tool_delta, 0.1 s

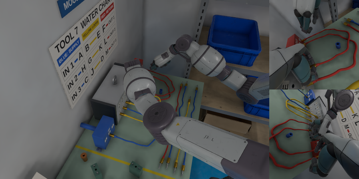R 149 854 996, -14 89 43, -91 5 -40, 12, tips 24 35 133, 26 81 135, 9 54 93. L 20 927 870, -8 98 -16, -22 -18 -96, 0, tips 25 -43 134, 27 -71 136, 9 -56 79. Base. Camera 961, 0 73 68, 100 0 0

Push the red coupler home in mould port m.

R500500500500500500501t500500500i500501500m500500500 L498501501500500500500t501486493i503514492m500500499 B500500500
